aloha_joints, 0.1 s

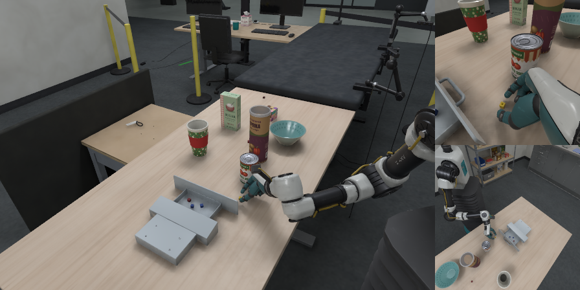R joints -13 28 110 -23 -84 134, 369 -489 25, 59 -21 -78, -34 -94 0, 14, tips 15 26 125, 15 67 125, 6 44 74, -10 40 66, -22 39 59. Torso joints 386. Camera 590 235 740, -16 -82 -55, -98 21 -4
[-0.229, 0.496, 1.917, -0.409, -1.464, 2.340, 0.15, 0.015, 0.026, 0.125, 0.015, 0.067, 0.125, 0.006, 0.044, 0.074, -0.010, 0.040, 0.066, -0.022, 0.039, 0.059, 0.386]

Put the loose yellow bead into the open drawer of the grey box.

[-0.213, 0.481, 1.881, -0.421, -1.439, 2.338, 0.14, 0.015, 0.029, 0.124, 0.015, 0.066, 0.125, 0.006, 0.043, 0.073, -0.010, 0.040, 0.066, -0.022, 0.039, 0.059, 0.386]
